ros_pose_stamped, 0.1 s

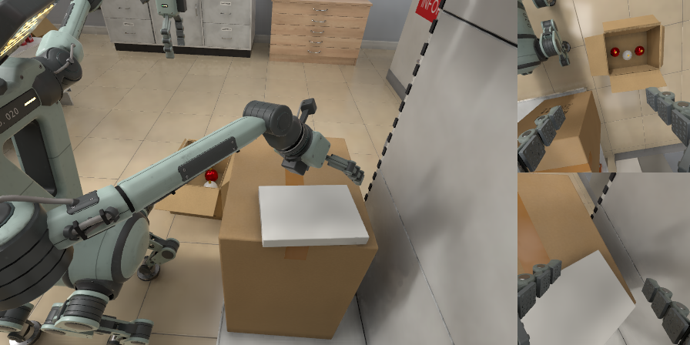R 785 -19 746, 60 37 -71, 73 -63 28, 116. L 333 437 832, 0 0 -100, 0 100 0, 116. Camera 641 -497 1139, -2 76 -65, 100 6 3
right_pose: {position: {x: 0.7855, y: -0.0191, z: 0.7456}, orientation: {x: -0.819, y: -0.432, z: -0.378, w: 0.025}}
right_gripper: {position: 0.1160}
left_pose: {position: {x: 0.3335, y: 0.4371, z: 0.8324}, orientation: {x: 0.000, y: 1.000, z: 0.000, w: 0.000}}
left_gripper: {position: 0.1160}

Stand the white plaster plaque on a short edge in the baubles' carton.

right_pose: {position: {x: 0.8208, y: -0.0272, z: 0.7306}, orientation: {x: -0.862, y: -0.307, z: -0.402, w: 0.024}}
left_pose: {position: {x: 0.3335, y: 0.4372, z: 0.8324}, orientation: {x: 0.000, y: 1.000, z: 0.000, w: 0.000}}
